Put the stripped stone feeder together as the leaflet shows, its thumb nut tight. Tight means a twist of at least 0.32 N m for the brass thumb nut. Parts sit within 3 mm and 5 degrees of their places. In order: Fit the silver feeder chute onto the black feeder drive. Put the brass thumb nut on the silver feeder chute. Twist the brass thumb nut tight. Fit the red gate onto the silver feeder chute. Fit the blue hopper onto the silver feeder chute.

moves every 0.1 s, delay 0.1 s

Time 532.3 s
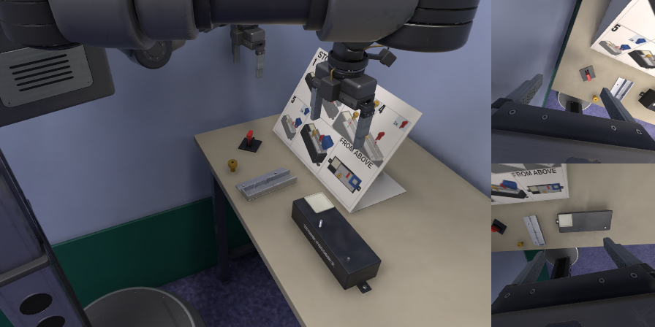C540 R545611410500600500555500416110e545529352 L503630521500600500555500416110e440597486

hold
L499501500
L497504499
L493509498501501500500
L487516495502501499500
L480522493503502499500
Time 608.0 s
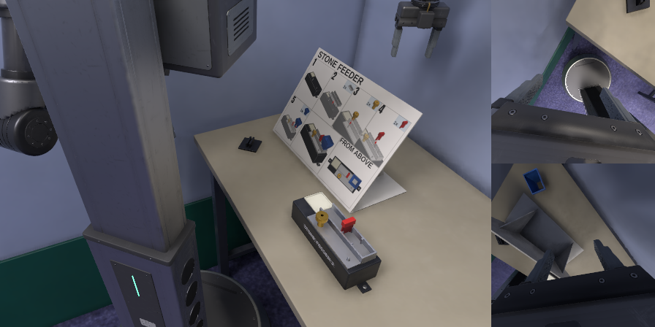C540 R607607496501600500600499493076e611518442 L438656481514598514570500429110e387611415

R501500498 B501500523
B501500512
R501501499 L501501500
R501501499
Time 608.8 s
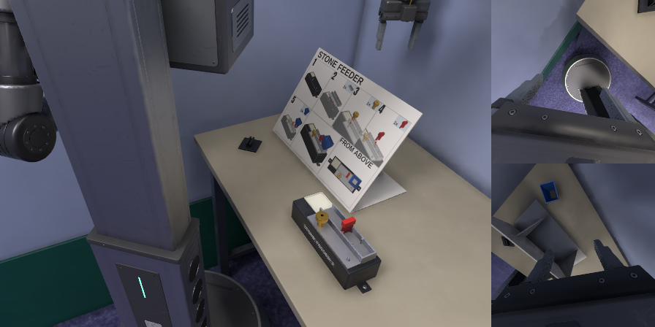C540 R603608505501600500600499498076e610519448 L435656480513598515574500433110e387612412

R498506506
R495515513
R492528523
R489539531
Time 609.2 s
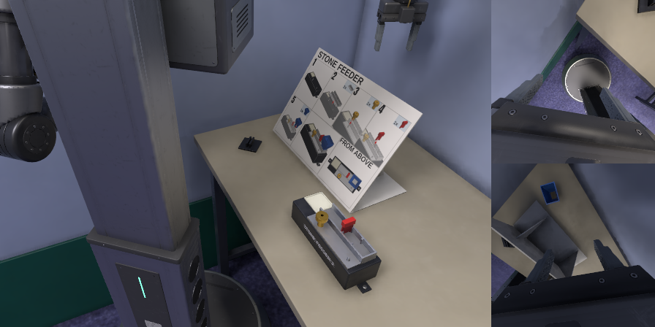C540 R602611507501600500600499498076e608521454 L435656480513598515574500433110e387612412

R486547538500499500500
R485551541
R484553542
R484553540501500500500e464535545
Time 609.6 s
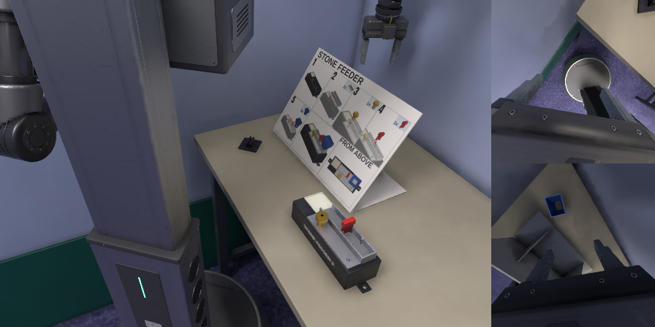C540 R598627520500600499600500499076e602530467 L435656480513598515574500433110e387612412

R485551534e463534540
R486549527
R488547519501499500500
R489544513
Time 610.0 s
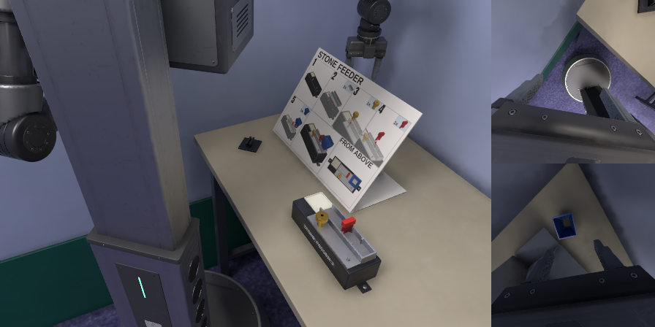C540 R592649534500600499600500499076e584547485 L435656480513598515574500433110e387612412

R492536509
R493527506
R496515504
hold
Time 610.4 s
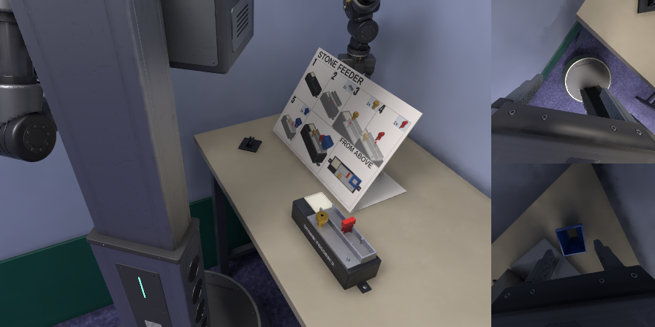C540 R589662538499600500600501500076e577556489 L435656480513598515574500433110e387612412

hold
hold
hold
R501508500
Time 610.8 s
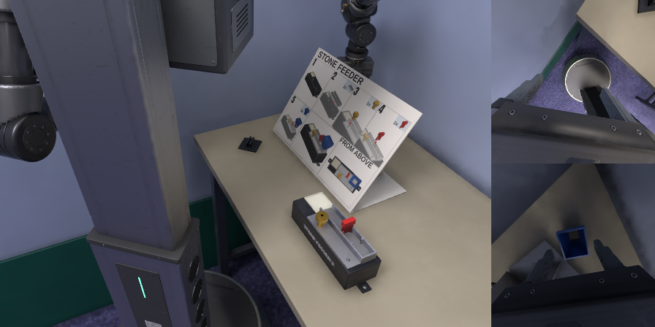C540 R588663538500600500600500500076e575557489 L435656480513598515574500433110e387612412

R501517501500501500500
R500523500
R500520501500501500489
R500514500500500499500
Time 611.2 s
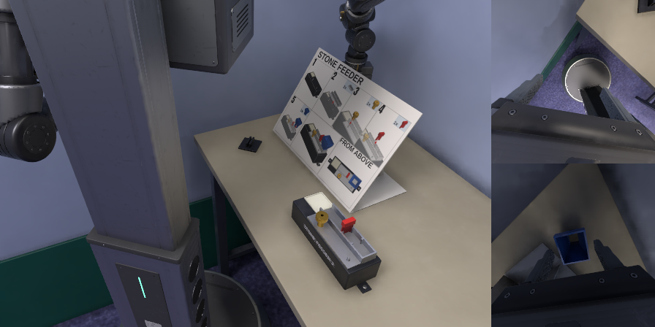C540 R589669538500600500600500499076e568565491 L435656480513598515574500433110e387612412

R500507500500500499469
hold
R501500500500500500500
R500500500
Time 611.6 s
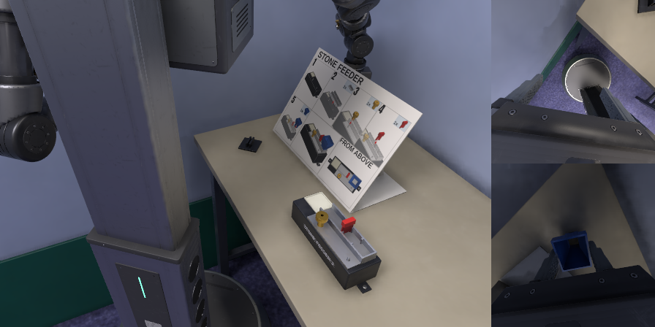C540 R589672538500600500600500499055e565567491 L435656480513598515574500433110e387612412

hold
hold
R501491500
R503482498
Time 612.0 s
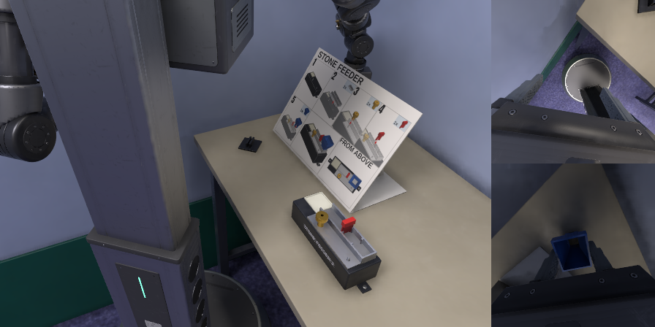C540 R589672538500600500600500499055e566566491 L435656480513598515574500433110e387612412

R511475487
R518474471500499501500
R526475456500498501500e563466458
R530478446500498501500e558469452
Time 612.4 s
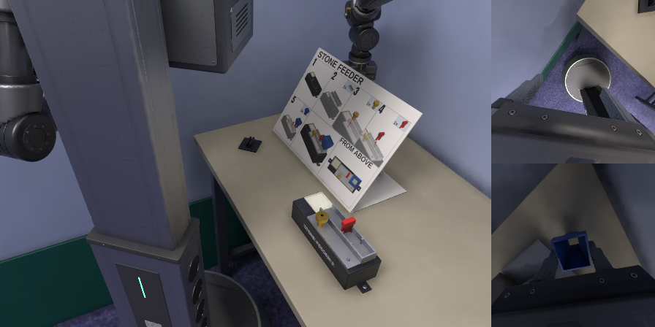C540 R592664534501600500600499499055e580558485 L435656480513598514574500433110e387612412

R531481440500498501500e552473448
R530482441500498501500
R529484441499497500500
R530486441499497500500
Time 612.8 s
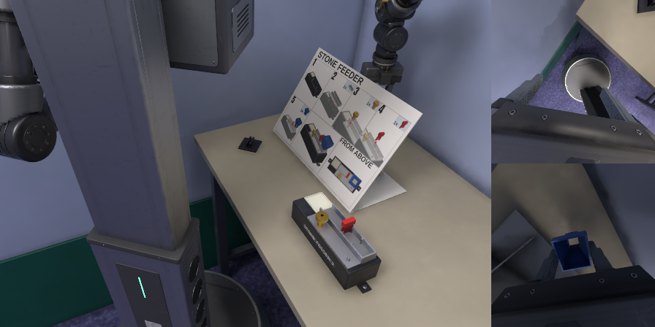C540 R605655509500600500600500503055e604545459 L435656480513598515574500433110e387612412

R530488439500497500500
R529489439500498500500
R528490438500497500500
R527491439e513486446
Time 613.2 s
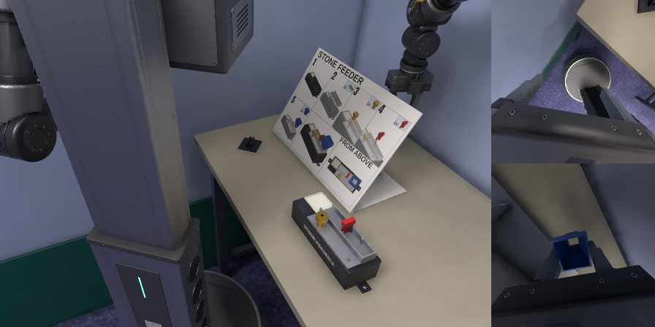C540 R616651485500600500600500506055e613539437 L435656480513598515574500433110e387612412

R527491439500497500500
R527492439500497500500
R527492437499497500500
R525492436499497500500
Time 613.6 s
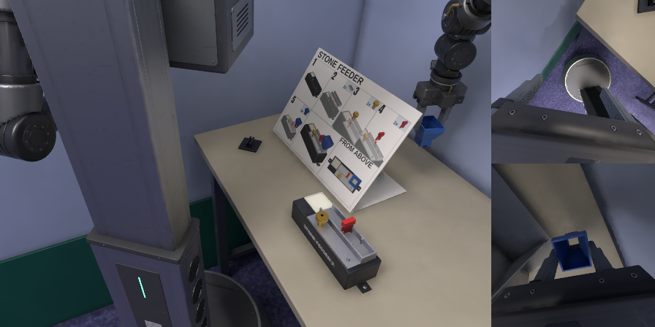C540 R625648465500600501599500510055e615536421 L435656480513598515574500433110e387611413

R520492436500497500500
R512492434500496500500
R499493434500496500500
R486493435500495500500e484493441
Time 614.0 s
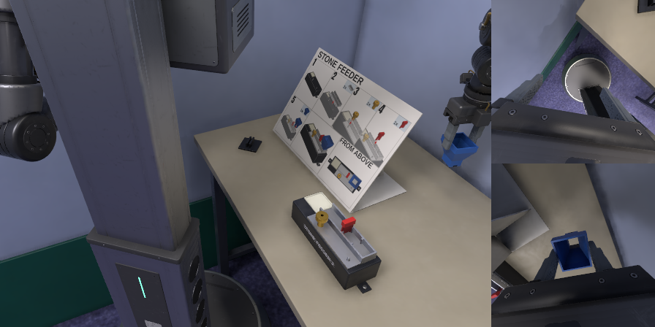C540 R633645439500600500599500515055e614532399 L435656480513598515574500433110e387611412

R472495441500495500500e481493442
R461497446500495500500e478493445
R452498454500495500500e478491453
R445499459500495501500e477491457
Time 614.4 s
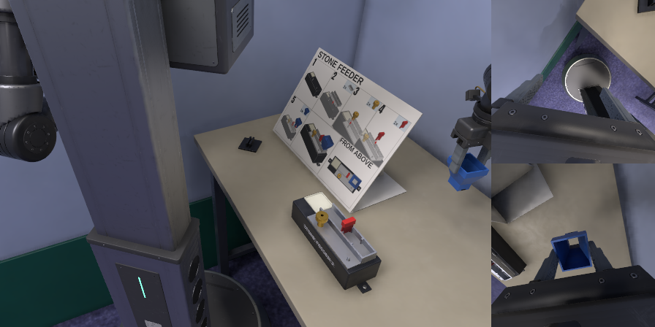C540 R622643414500600500598500522055e604528372 L435656480513598515574500433110e387612412

R442499464500495501500e477491462
R442499464500495500500e477492465
R442500465500495500500e476493467
R442500465500495500500e474493468
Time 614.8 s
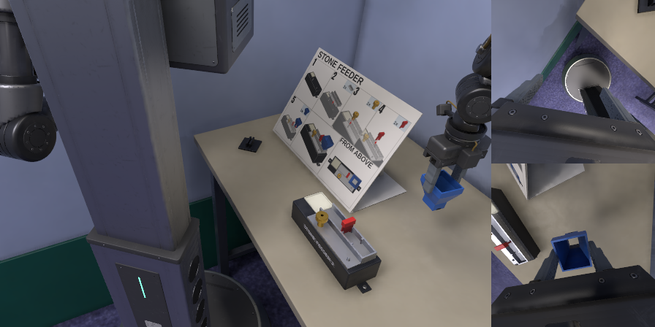C540 R599643399501600500596500529055e595525358 L435656480513598515574500433110e387612412

R444500468500496501500e473497469
R446501471500495501500e471501469
R449502473500495500500e457510459
R452504476500495500500e433527447
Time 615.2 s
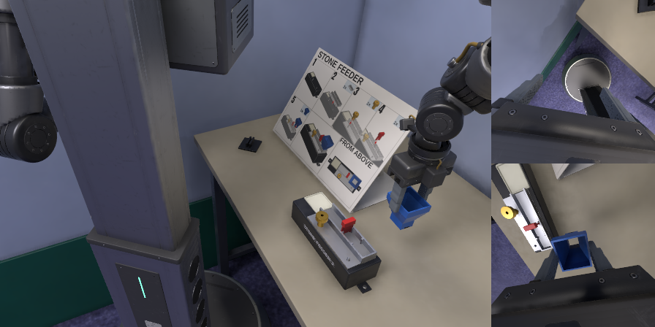C540 R580643389500600500594500534055e586524349 L435656480513598515574500433110e388612412

R459509481500496500500e420542449
R467515486500496501500e425547462
R482515493e452536481
R495512498e477523494
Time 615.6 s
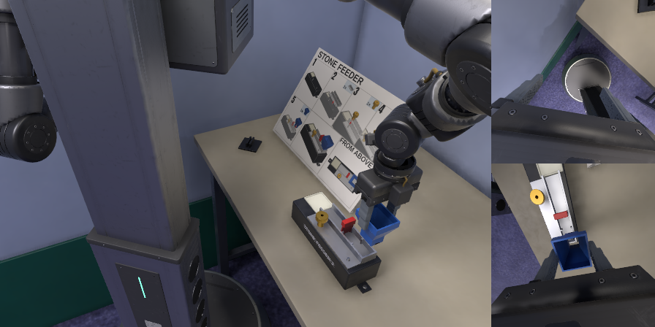C540 R564646381500600500592500540055e559538331 L435656480513598515574500433110e388612412

R501507501
R502503501
hold
hold
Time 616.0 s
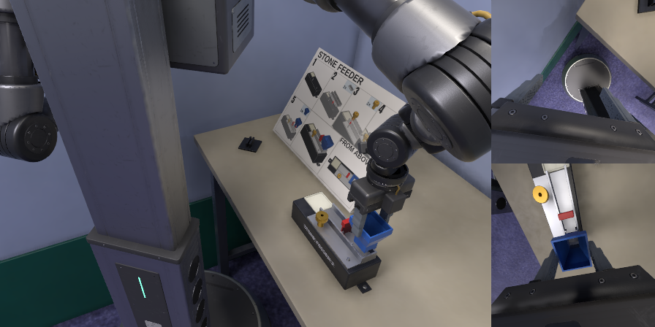C540 R562650381500600500591500541055e553544330 L435656480513598515574500433110e388612412

hold
hold
hold
R500501500 L500503500
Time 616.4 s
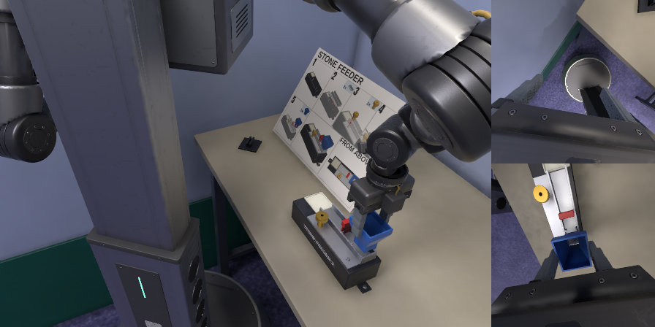C540 R562649380500600500591500540055e553544330 L435656480513598515574500433110e388612412

Re501500499 L500507500e498507501
Re503500499 L499513500e500513500
Re506499499 L499516500e502518498
Re506499500 L500518500e501519499
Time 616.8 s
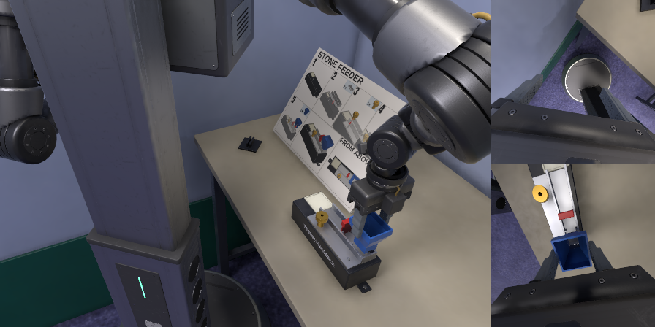C540 R562650380500600500592500540055e553544330 L435659480513598515574500433110e387614413

R500500500e506499500 L501518500e501519500
Re505500500 L501516500e501516500
Re503500500 L500512500e501512500
R500501500 L499507500e500507500
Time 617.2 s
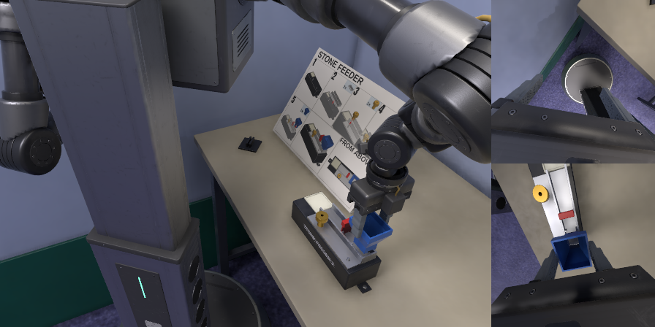C540 R562650380500600500591500540055e556544330 L435666480513598515574500433110e387622412

hold
L500500500
R500500501
hold
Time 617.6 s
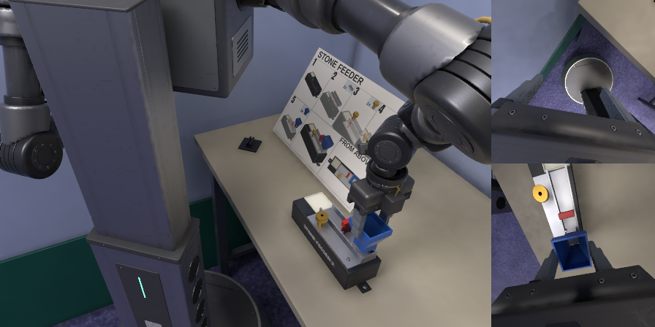C540 R562650380500600500591500540055e556544330 L435667480513598515574500433110e387623412

hold
hold
R499502500e503498500
R499504500500501500500e505499502
R500505500e506499502
